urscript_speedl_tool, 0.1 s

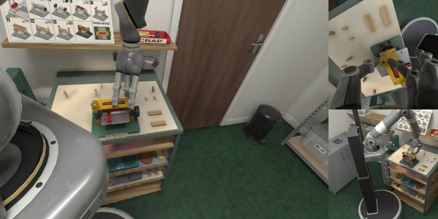R -85 401 550, 0 100 0, -16 0 -99, 22, tips 0 -23 175, 30 95 176, 0 22 177, -30 98 175. Base. Camera 1374, 9 66 74, 99 -13 0

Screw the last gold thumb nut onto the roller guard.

speedl(in_tool([0.003, -0.008, 0.043, 0.00, 0.00, 0.00]), a=5)
rq_move(243)
set_thumb([0.000, 0.000, 0.000])
set_index([0.000, 0.000, 0.000])
set_middle([0.000, 0.000, 0.000])
set_ring([0.000, 0.000, 0.000])
set_base([0.000, 0.000, 0.00])
